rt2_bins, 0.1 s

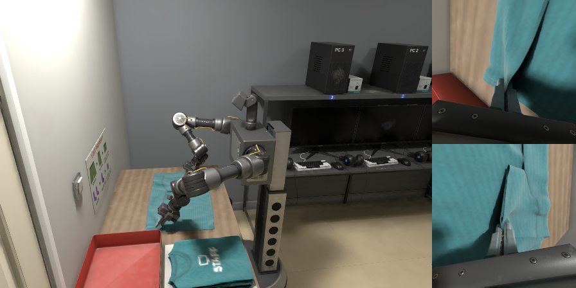R 437 -218 43, 59 1 -81, 81 1 59, 3. L 586 240 30, 62 1 -79, -79 -1 -62, 3. Base. Camera 480 1498 1025, -14 -91 -39, -99 14 2

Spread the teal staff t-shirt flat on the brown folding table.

0 128 128 128 128 128 128 255 128 129 128 128 128 128 255 128 128 128
